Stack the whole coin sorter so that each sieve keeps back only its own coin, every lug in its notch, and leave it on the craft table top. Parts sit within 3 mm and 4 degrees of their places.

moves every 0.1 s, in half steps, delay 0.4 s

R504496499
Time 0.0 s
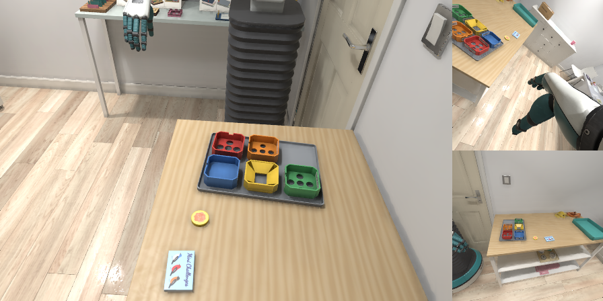C541 R441597491501600499493500400096t515488623i521606624m504606625r487607622l472604602e424565593

hold
B500497502
B500495505
R500498498 B500492507
B499489509
B499487511
B500484513
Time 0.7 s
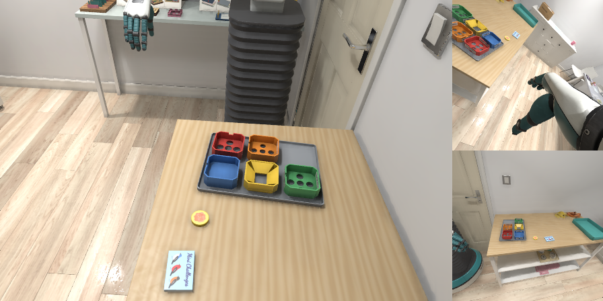C541 R441597491501600499494500400096t515488623i521606624m504606625r487607622l472604602e423564592

B500482515
B499479518
B499477520
B499475521
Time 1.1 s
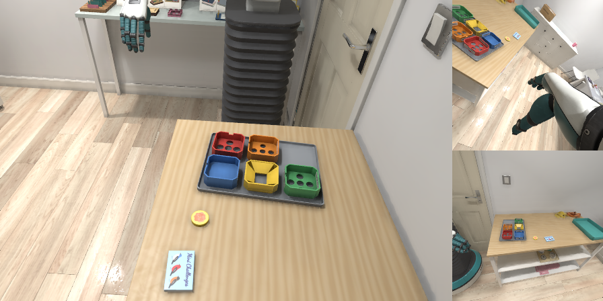C541 R438597488501600499497500400096t515488623i521606624m504606625r487607622l472604602e418565589

R502498500 B500472523
B500470526
B499468528
B499466529
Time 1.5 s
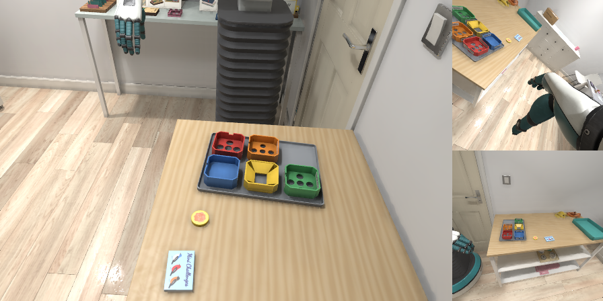C541 R435597482501600500503500400096t515488623i521606624m504606625r487607622l472604602e409565582

B500463531
B500462532
B499459534
B499458535
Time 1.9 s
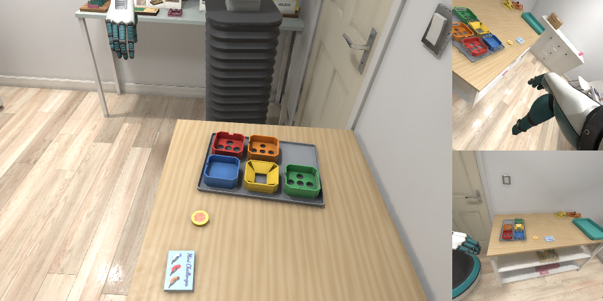C541 R432597476501600500510500400096t515488623i521606624m504606625r487607622l472604602e400565575

B500456537
B500455539
B499454540
B499453540
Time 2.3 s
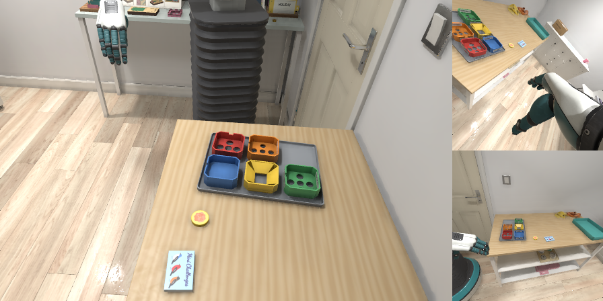C541 R428597466501600500519500402096t515488623i521606624m504606625r487607622l472604602e387565562

B500451541
B500449542
B500449543
B500448544
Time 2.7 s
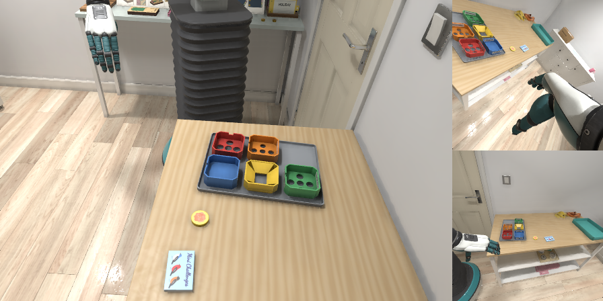C541 R424597452501600500532500405096t515488623i521606624m504606625r487607622l472604602e370565540

B500447545
B500447545
B500447546
B500446546
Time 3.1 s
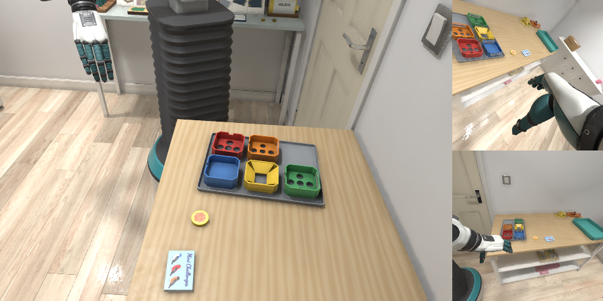C541 R422597440501600500542500409096t515488623i521606624m504606625r487607622l472604602e360565524

B500446545
B500446546
B500446546
B500446546
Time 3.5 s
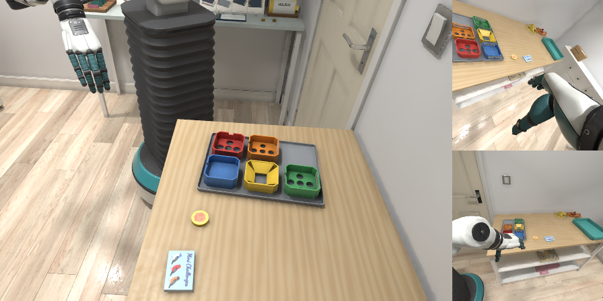C541 R422597424501600500555500417096t515488623i521606624m504606625r487607622l472604602e347565494

B500446546
B499447545
B499447544
B500448544
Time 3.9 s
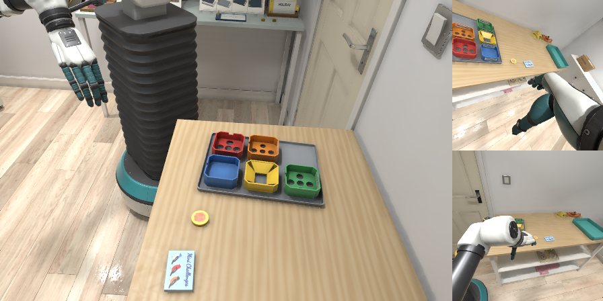C541 R424597409501600500566500425096t515488623i521606624m504606625r487607622l472604602e340565468

B500449544
B500449543
B500450542
B500452540
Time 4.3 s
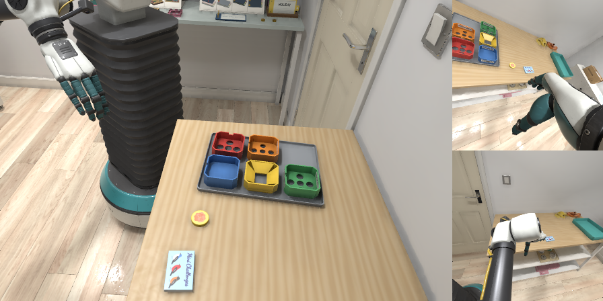C541 R427597397501600500574500433096t515488623i521606624m504606625r487607622l472604602e337565449

B500454539
B500455539
B499456538
B499458536
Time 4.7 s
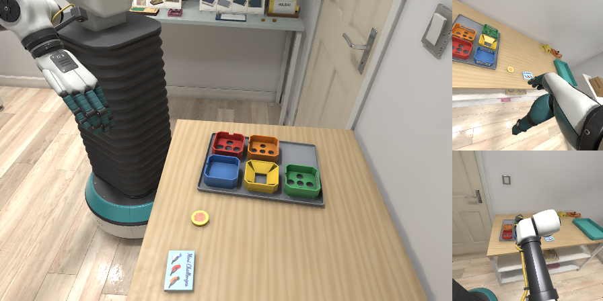C541 R433597382501600501583500444096t515488623i521606624m504606625r487607622l472604602e336565418

B499459534
B500461533
B500463531
B499465530
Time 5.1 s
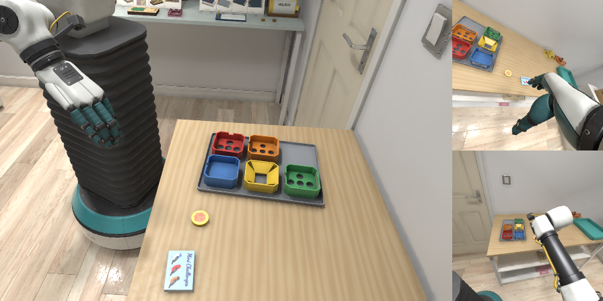C541 R438597373501600501588500453096t515488623i521606624m504606625r487607622l472604602e338565402

B499467528
B500470526
B500472524
B499474522
